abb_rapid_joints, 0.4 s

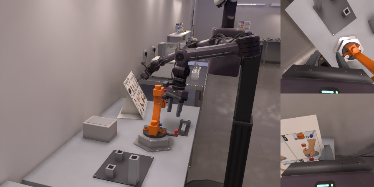R joints 71 40 -101 48 -14 3 -87, 763 -344 974, 73 14 -67, 19 -98 0, 0. L joints 76 122 -89 133 -73 -9 -26, 232 474 1065, 8 11 -99, 80 -60 0, 60. Torso joints 878. Base. Camera -41 1680 1525, 34 -90 -29, -93 -36 4
T_ROB_R: MoveAbsJ [70.8,39.6,-101.3,48.2,-14.2,2.7,-86.9], vmax, fine, tool0;
T_ROB_R: g_MoveTo 0.0;
T_ROB_L: MoveAbsJ [75.7,122.3,-89.3,133.3,-72.8,-9.2,-26.4], vmax, fine, tool0;
T_ROB_L: g_MoveTo 59.6;
Set_torso [878.4];
Set_base [0.0,0.0,0.0];

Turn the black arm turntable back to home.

T_ROB_R: MoveAbsJ [70.8,39.9,-101.1,50.5,-14.3,0.8,-86.6], vmax, fine, tool0;
